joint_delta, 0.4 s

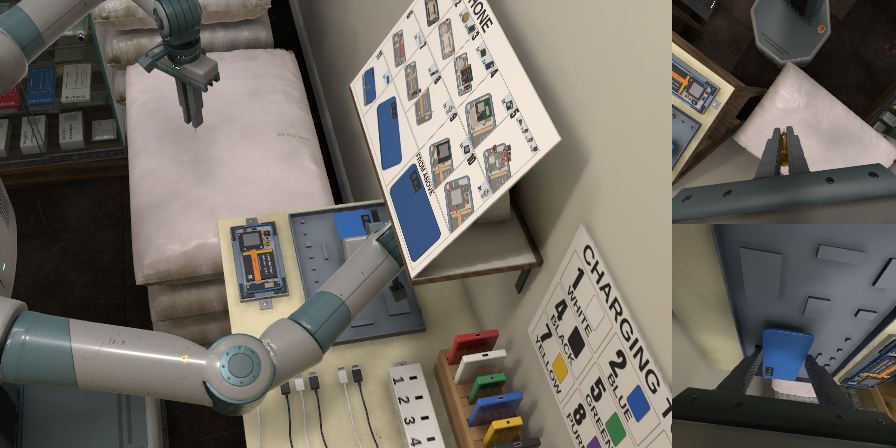R joints 78 20 -76 60 -76 71 -56, 766 -24 36, 0 57 -82, -100 1 1, 78. L joints 85 58 -69 127 98 -104 -65, 471 292 143, 0 0 -100, -71 71 -1, 10. Torso joints 631. Base. Camera 474 -846 1219, 17 59 -79, 98 -21 5

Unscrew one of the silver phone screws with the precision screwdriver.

R490494498486494489487490 L500500500500500500500490 B500500500
